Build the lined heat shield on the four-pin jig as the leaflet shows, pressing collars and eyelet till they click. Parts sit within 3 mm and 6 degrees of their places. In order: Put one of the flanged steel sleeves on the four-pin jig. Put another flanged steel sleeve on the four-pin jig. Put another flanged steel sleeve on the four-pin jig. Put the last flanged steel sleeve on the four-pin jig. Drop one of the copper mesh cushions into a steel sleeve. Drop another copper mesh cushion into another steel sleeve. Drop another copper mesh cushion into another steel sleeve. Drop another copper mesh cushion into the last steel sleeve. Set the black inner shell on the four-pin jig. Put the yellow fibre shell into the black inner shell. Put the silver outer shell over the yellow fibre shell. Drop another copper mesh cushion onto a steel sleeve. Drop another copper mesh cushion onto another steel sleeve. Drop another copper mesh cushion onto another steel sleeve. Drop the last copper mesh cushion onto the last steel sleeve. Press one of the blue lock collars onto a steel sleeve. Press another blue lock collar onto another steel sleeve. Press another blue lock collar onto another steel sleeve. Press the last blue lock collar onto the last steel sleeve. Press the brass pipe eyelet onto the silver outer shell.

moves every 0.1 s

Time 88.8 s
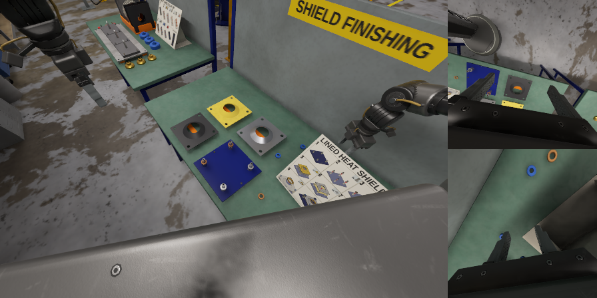C558 R633652345500600500499500400051e643552293 L400580350500600500436500577110e383497291 E490558

R540522466
R540522466
R540522466
R541522466
R540522466
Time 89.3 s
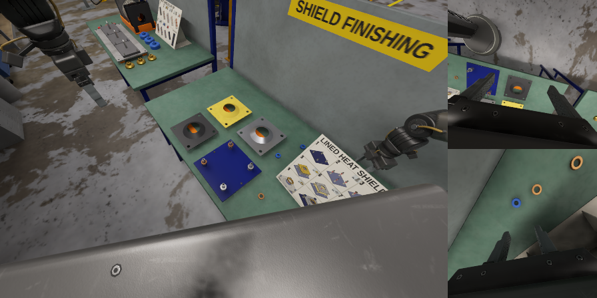C558 R655665325500600500499500400051e649555280 L400580350500600500436500577110e383497291 E490558

R540522466
R538521468
R530516475
R521511483
R511506491
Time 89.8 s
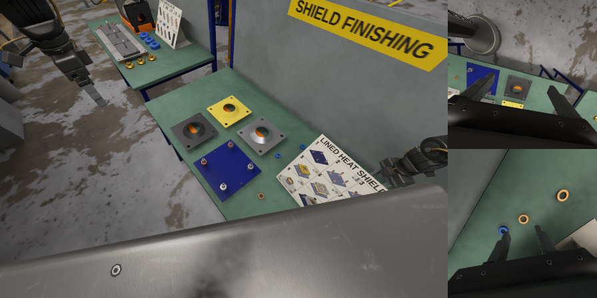C558 R670674312500600500499500400051e650557276 L400580350500600500436500577110e383497291 E490558

R504502496
hold
hold
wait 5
R499500500
hold
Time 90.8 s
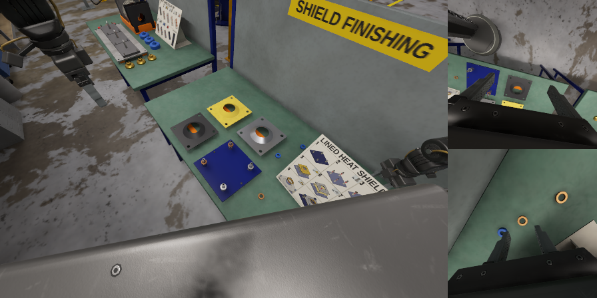C558 R671674312500600500499500400051e650557275 L400580350500600500436500577110e383497291 E490558

hold
hold
R499511500
R499522500
R499531500
R499533500
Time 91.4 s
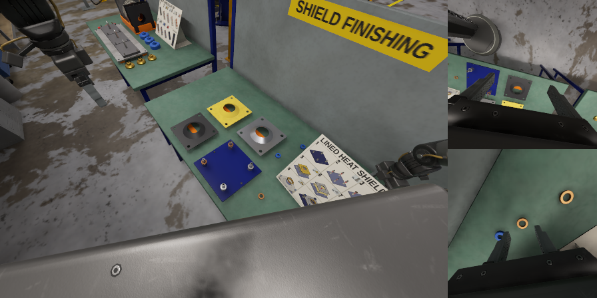C558 R671682312500600500499500400051e648562280 L400580350500600500436500577110e383497291 E490558

R499530500
R500523500
R500514500
R500506500
R500502500
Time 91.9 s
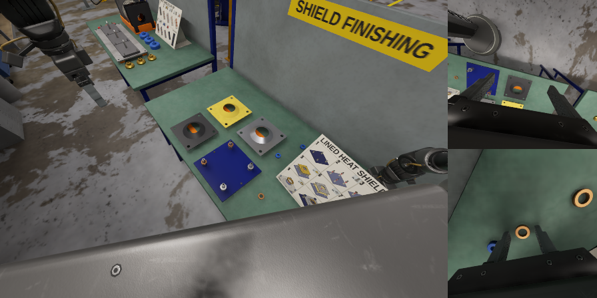C558 R670692312500600500499500400051e644570285 L400580350500600500436500577110e383497291 E490558

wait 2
R500500499500500500460
R500500499500500500460
R500500499500500500460
R500499500
R500499500500500500463
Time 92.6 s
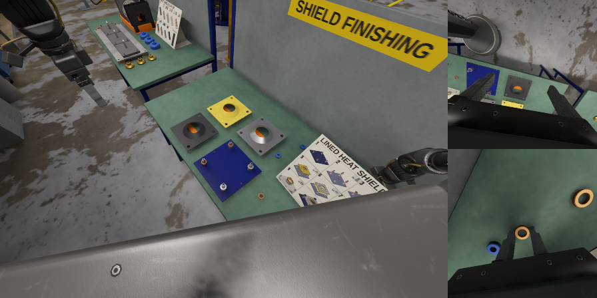C558 R671692312500600500499500400029e644570285 L400580350500600500436500577110e383497291 E490558

hold
R500498500
R500489500
R498477502e510482488
R491466510
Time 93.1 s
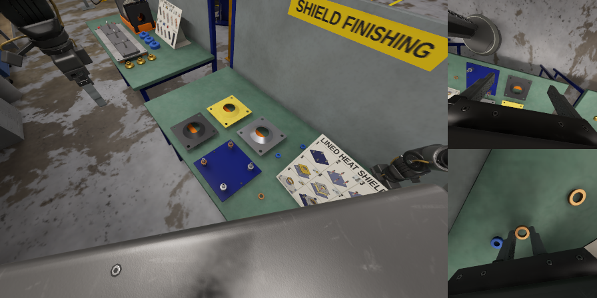C558 R670685312501600500499500400028e646566282 L400579350500600500436500577110e383496290 E490558

R481462519
R471468530
R464478538
R461484542
R461485543
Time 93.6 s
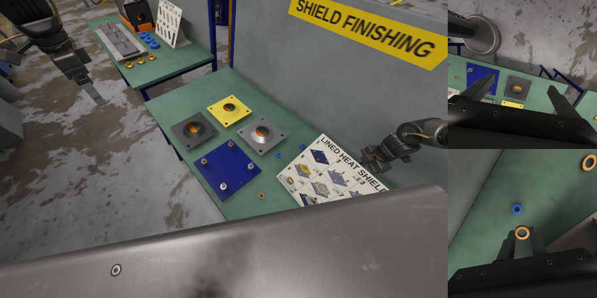C558 R655672329500600500499500400028e647559284 L400579350500600500436500577110e384496290 E490558

R461485541
R461484540
R461484540
R461484541
R462484541
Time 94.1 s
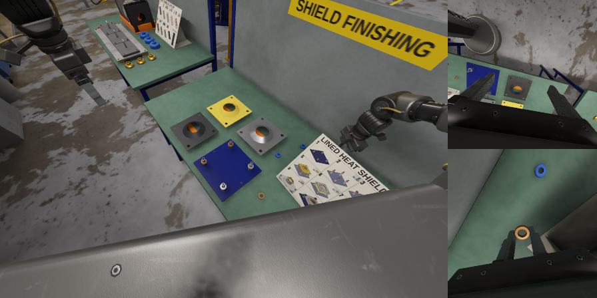C558 R635664351500600500499500400028e639559299 L400579350500600500436500577110e383496291 E490558

R461484541e475496535
R460485540
R459485538
R455486533
R451487527e471493528
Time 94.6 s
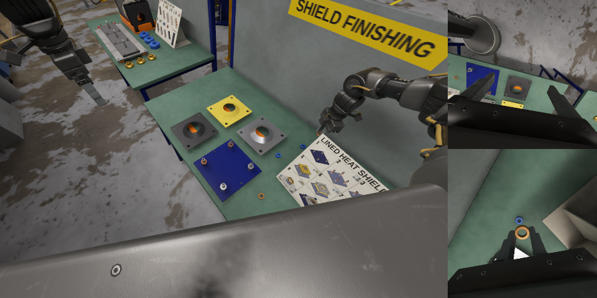C558 R616657368500600500499500400028e625558315 L400579350500600500436500577110e383496290 E490558

R447489517
R444491508
R444495498
R443498490
R445500482
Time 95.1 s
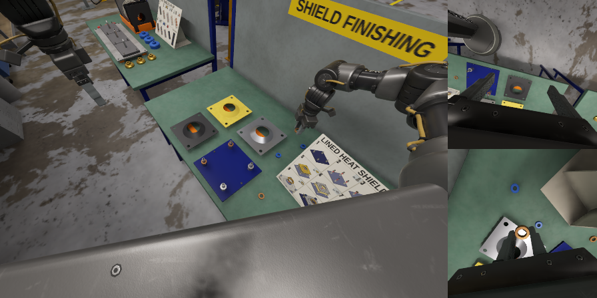C558 R585653371501600500499500400028e615557324 L400579350500600500436500577110e383496291 E490558

R446501478
R448503476e484504510
R448505474e480504512
R449506472
R451508470
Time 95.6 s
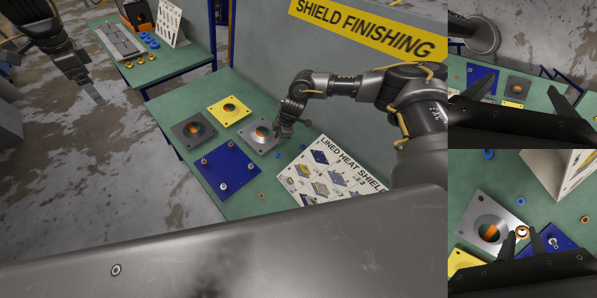C558 R559656358501600500499500400028e607560329 L400579350500600500436500577110e384496291 E490558

R452509468
R454510467
R455511466
R458512467e468513510
R466509473e471507509
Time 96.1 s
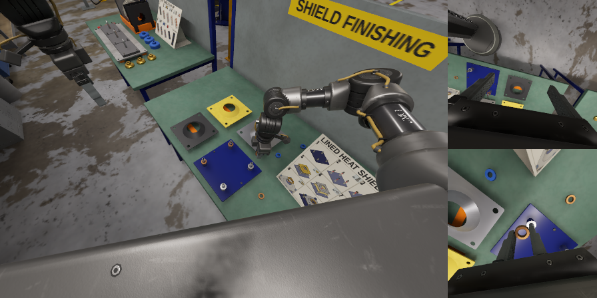C558 R536661342500600500499500400028e592567335 L400579350500600500436500577110e383496291 E490558

R477507480e478502507
R488504489e489502503
hold
R499500499
hold
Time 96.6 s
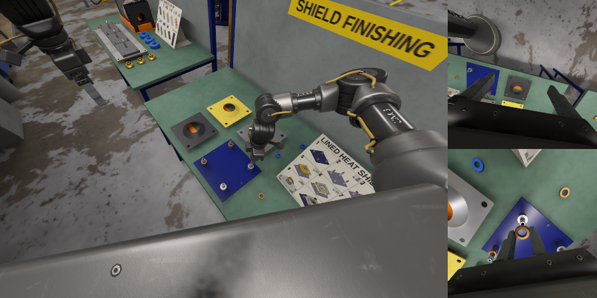C558 R531663338500600500499500400028e586568337 L400579350500600500436500577110e383496291 E490558

hold
hold
hold
hold
hold
hold
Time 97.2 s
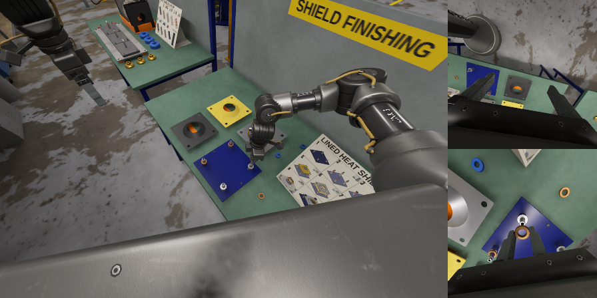C558 R531663338500600500499500400028e586568337 L400579350500600500436500577110e383496291 E490558

hold
R501508500
R501517499
R501521499
R501520500
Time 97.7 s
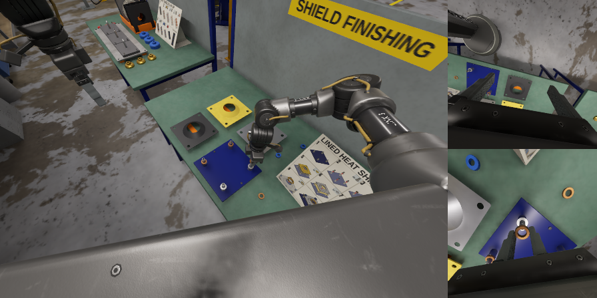C558 R532669337500600500499500400028e585572336 L400579350500600500436500577110e384496291 E490558

R501516500
R500512500
R500512500
R500515500
R500517499
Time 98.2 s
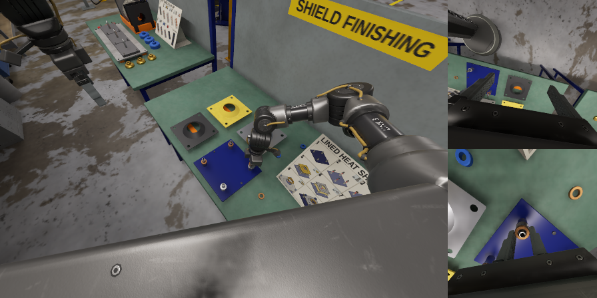C558 R532677338500600500499500400028e585577335 L400579350500600500436500577110e384497291 E490558

R500516499
R500510500
R501505500
hold
hold
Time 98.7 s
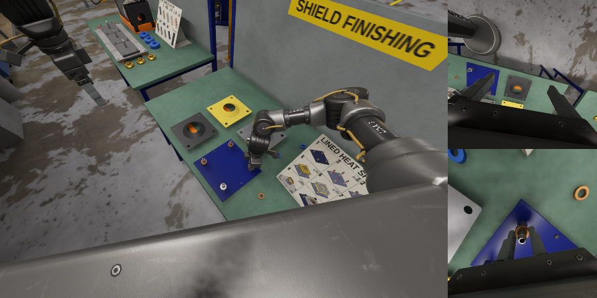C558 R531681337500600500499500400028e584580334 L400579350500600500436500577110e383496291 E490558

hold
hold
hold
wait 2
R501500499
hold
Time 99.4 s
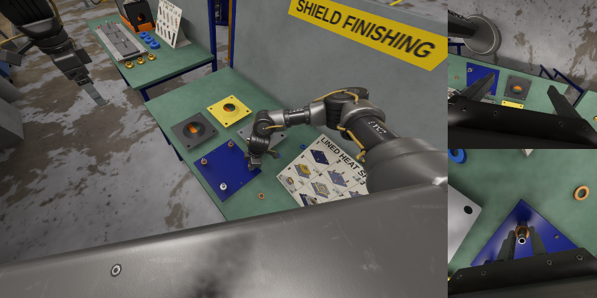C558 R532680337500600500499500400028e584580334 L400579350500600500436500577110e384496291 E490558

hold
R501500500500500500515
R501500500500500500513
hold
hold
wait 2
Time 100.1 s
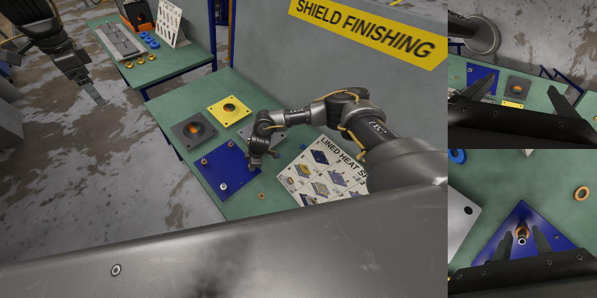C558 R532681337500600500499500400041e585580333 L400579350500600500436500577110e384496291 E490558

hold
hold
R499494500
R500483500
R503470501500500500509e506478506
R507458503
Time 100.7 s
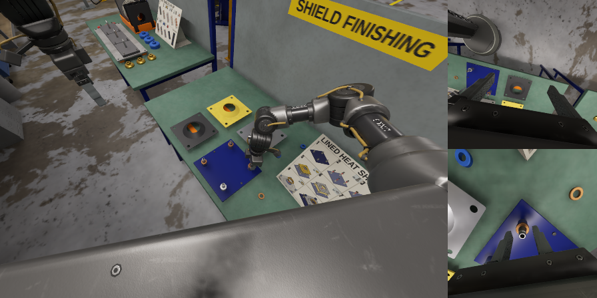C558 R532674337500600500499500400045e586576335 L400579350500600500436500577110e384496290 E490558

R518456509
R532464516
R542474521
R547479524499500500500
R548481525
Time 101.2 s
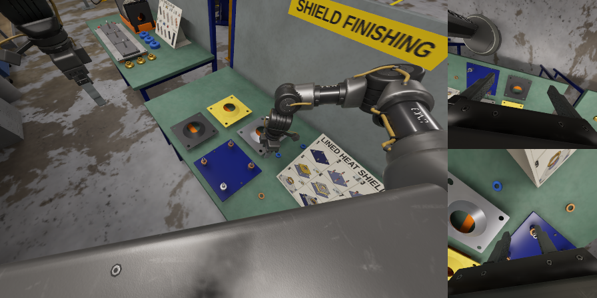C558 R548657346500600500499500400050e601562332 L400579350500600500436500577110e383496291 E490558

R548480525e533479485
R546480524e528479486
R546479524
R546480524
R547480524
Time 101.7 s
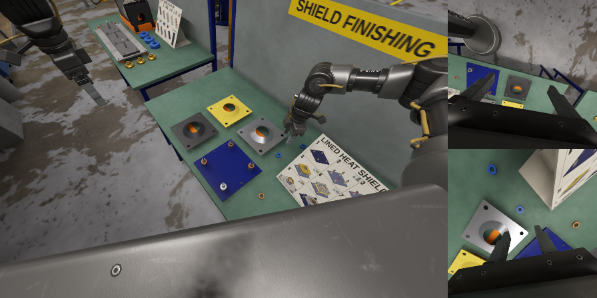C558 R570648357500600500499500400050e616553324 L400579350500600500436500577110e384496291 E490558

R549482522
R550484518
R553486512
R554489504
R554493496e522492479
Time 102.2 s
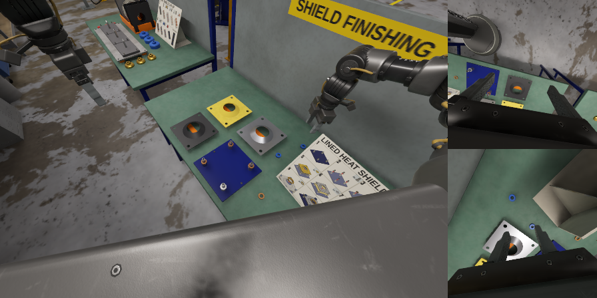C558 R596639365500600499499499400050e626549316 L400579350500600500436500577110e383496290 E490558

R553497488
R552502480
R549507472
R546510467
R542512464
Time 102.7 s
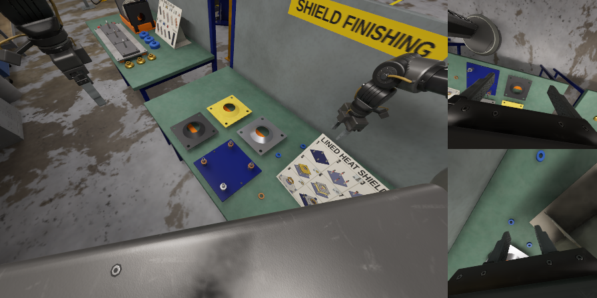C558 R624641355500600500499500400050e638548301 L400579350500600500436500577110e383496290 E490558

R539513462
R537514461
R536515460
R536517460
R535518460
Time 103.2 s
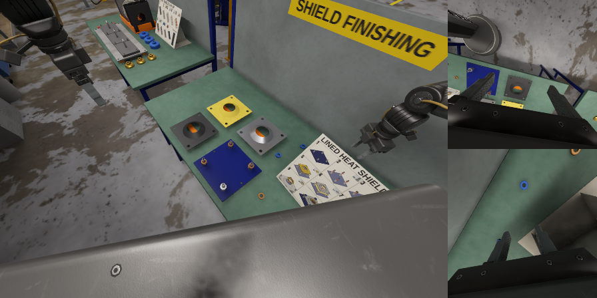C558 R641647337500600500499500400050e648551281 L400579350500600500436500577110e383496291 E490558

R535518459
R534518458
R533519458
R531520458
R530521458
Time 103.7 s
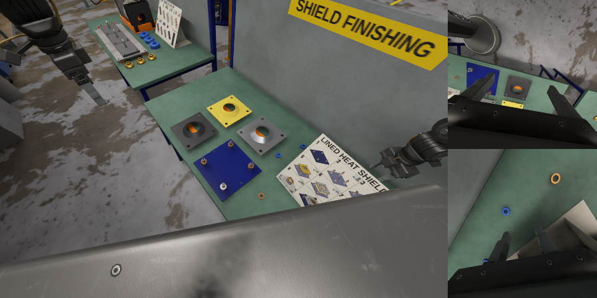C558 R660658313500600500499500400050e653551265 L400579350500600500436500577110e383496291 E490558

R530521457e503501478
R529521458
R529522458
R529522457e501496497
R525518463e501496503
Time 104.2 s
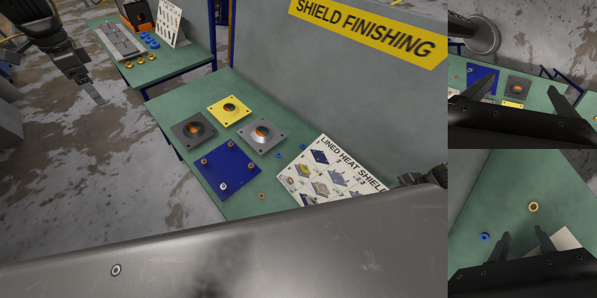C558 R675669292500600500499500400050e654551258 L400579350500600500436500577110e383496291 E490558

R518513472e500497505
R511508484
R505504493
R501501498
hold
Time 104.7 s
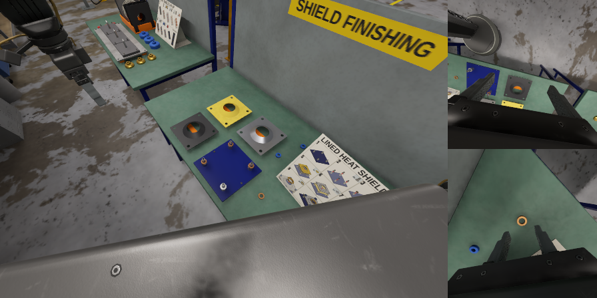C558 R680674283500600500499500400050e654551260 L400579350500600500436500577110e383496290 E490558

hold
hold
R500500500
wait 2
R500510500
R500522501
R500530502
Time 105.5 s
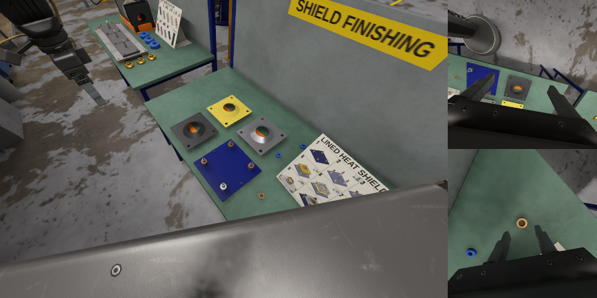C558 R681679284500600500499500400050e653554264 L400579350500600500436500577110e384496291 E490558

R500532501e492527521
R499529500
R499524498
R500514500
R500506499
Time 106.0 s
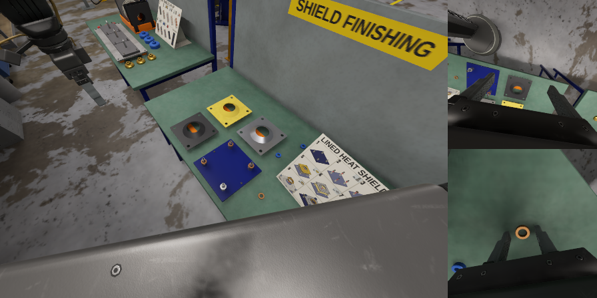C558 R680691284500600500499500400050e650565271 L400579350500600500436500577110e383496290 E490558

R500502500
hold
hold
R500500500500500500460
R500500499500500500460
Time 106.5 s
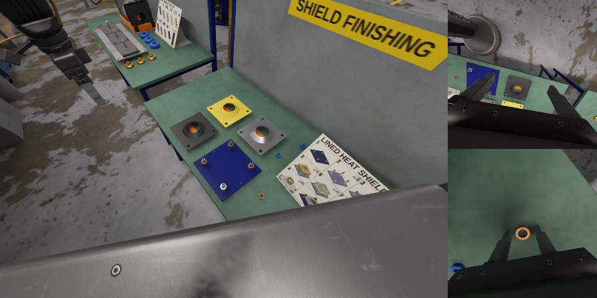C558 R680691284500600500499500400041e650566272 L400579350500600500436500577110e383496290 E490558

R500500499500500500460
R500499500500500500466
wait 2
R500498500
R500489500
R499478501
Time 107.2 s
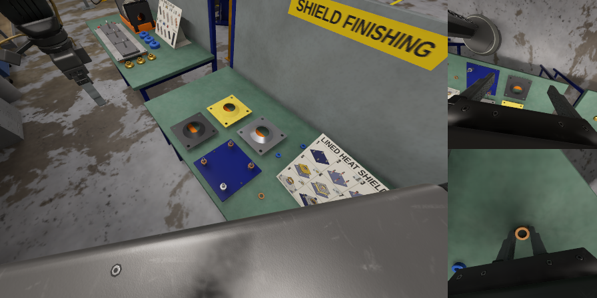C558 R681690284500600500499500400029e650564271 L400579350500600500436500577110e383496290 E490558

R492466508
R484461517
R475465528500500500500
R469474536
R465479541
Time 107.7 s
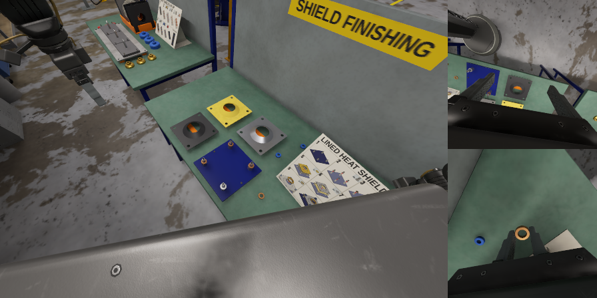C558 R673674292500600500499500400029e653551264 L400579350500600500436500577110e384496291 E490558

R465480541
R465480541
R466480540
R466480540
R465480541
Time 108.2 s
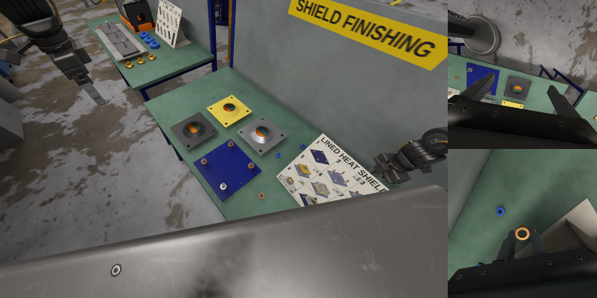C558 R654663315500600500499500400029e652552269 L400579350500600500436500577110e383496291 E490558

R465480541
R466480541
R466480540
R465480540
R465480539
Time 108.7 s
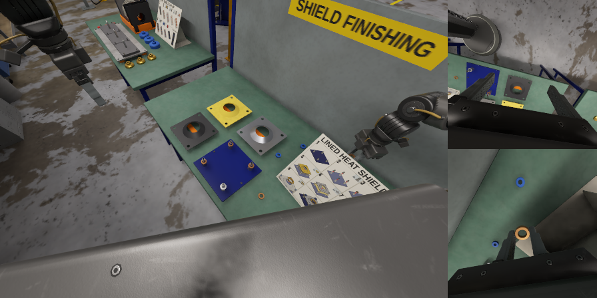C558 R637652336500600500499500400029e647556282 L400579350500600500436500577110e383496290 E490558

R464480539e483500536
R462480538e481498536
R460481537e478497538
R458483534e476493538
R457483531e474485538
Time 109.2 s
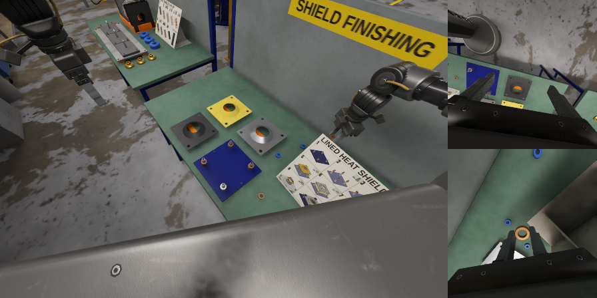C558 R618643355500600500499500400029e637555301 L400579350500600500436500577110e383496290 E490558

R454485526e474482534
R450488519e473480531
R447495506e475481526
R445500495e479485522
R448507483e484497516
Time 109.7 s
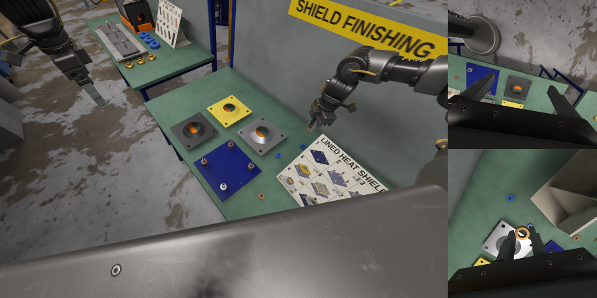C558 R592639362501600500499500400029e625547317 L400580350500600500436500577110e384497291 E490558

R450510477e486505513
R452513473e485510514
R452512472e481509516
R451511473
R451512473
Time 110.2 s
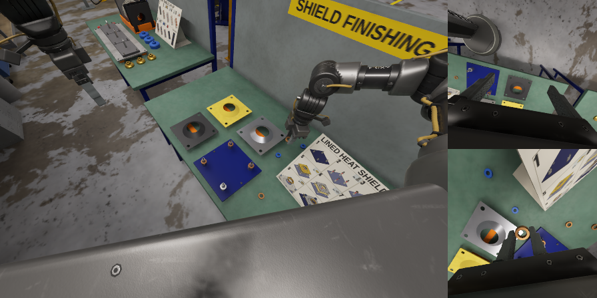C558 R567644349501600500498500400029e615550325 L400579350500600500436500577110e383496290 E490558

R451512473
R452512473
R452512473e460512520
R452512474e458512519
R452512473e452511518
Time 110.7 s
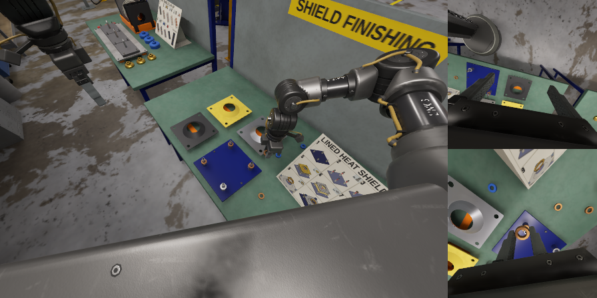C558 R542650336500600500499500400029e597556335 L400579350500600500436500577110e383496290 E490558

R451513473e445507517
R452512473e443507514
R451512473e444511510
R452512473e445514506
R452512473
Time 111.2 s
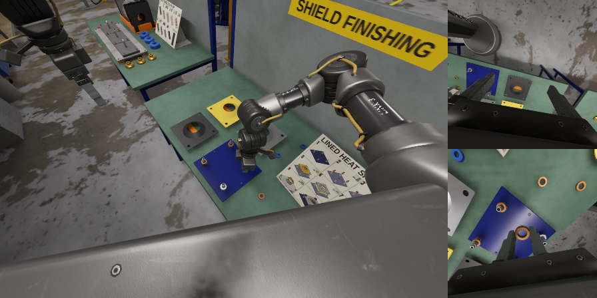C558 R517657323500600500499500400029e568562341 L400579350500600500436500577110e384496291 E490558

R453512473
R455511475
R463509479
R475506486e468501495
R487503493e481494498
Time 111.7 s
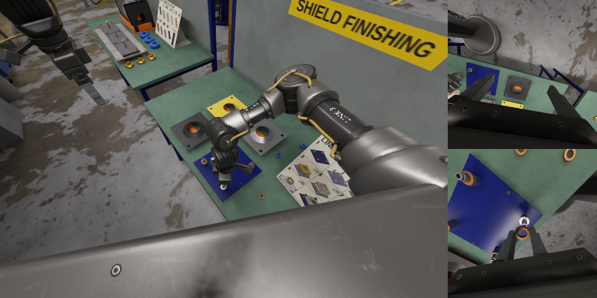C558 R497662312501600500499500400029e545568339 L400579350500600500436500577110e384496291 E490558

R495501498e490491500
Re497494501
hold
hold
hold
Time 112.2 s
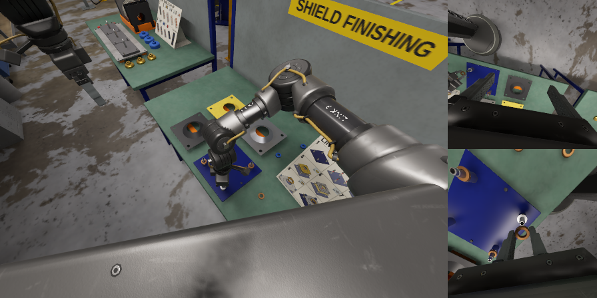C558 R496662311500600500499500400029e541565339 L400579350500600500436500577110e383496290 E490558

hold
R502508499
R503517499
R503522500
R502520501
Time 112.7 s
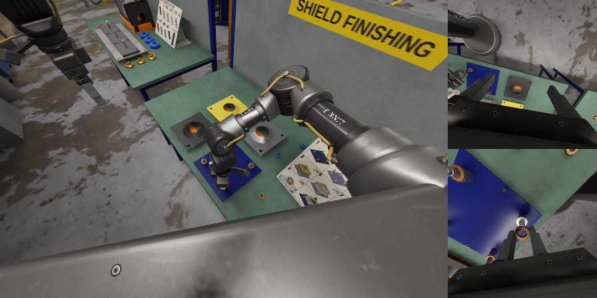C558 R496667311500600500499500400029e542570339 L400579350500600500436500577110e384496291 E490558

R501515500
R501512499
R500512499
R500515500
R500516500
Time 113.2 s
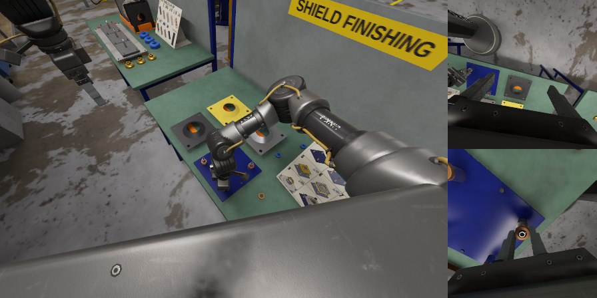C558 R497675311500600500499500400029e543576337 L400579350500600500436500577110e384496291 E490558

R501516500
R500511500
R500505500
hold
hold
R500500499500500500514
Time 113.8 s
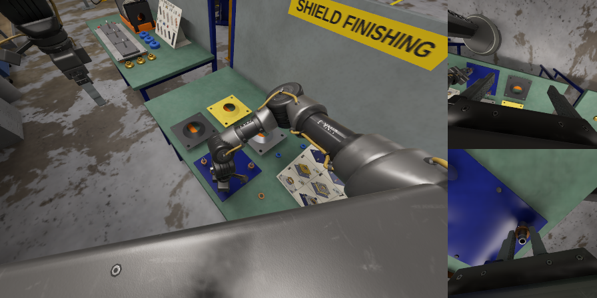C558 R497680311500600500499500400029e543579336 L400579350500600500436500577110e384496291 E490558

R500500500500500500513
hold
hold
R500498500
R500488500
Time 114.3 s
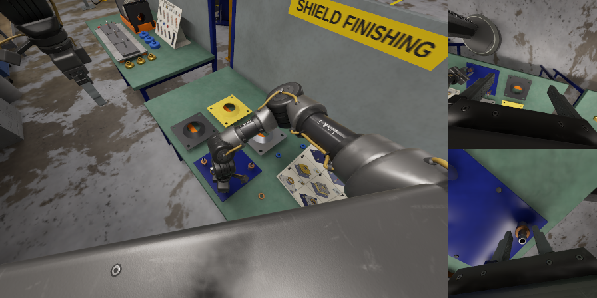C558 R497680311500600500499500400042e543579336 L400579350500600500436500577110e384496290 E490558

R501476500e500481506
R506462501e504469510
R514455502e512463512
R528458505
R542468508
